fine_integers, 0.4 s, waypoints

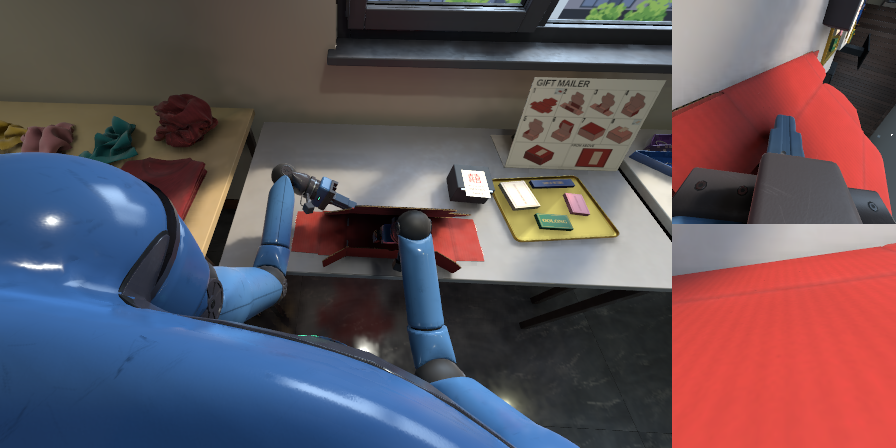R 515 37 779, 34 17 -92, 43 -90 0, 93. L 538 186 832, 21 -89 -41, 15 -38 91, 0. Base. Camera 89 29 1476, 48 23 -84, 43 -90 0
51540,3732,77908,-29242,-6690,-5810,9305,53809,18604,83154,19678,2933,1131,0,0,0,0

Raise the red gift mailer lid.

51571,3835,76688,-29270,-6819,-5669,9366,53258,18211,82119,20247,3178,1112,50,0,12,-2
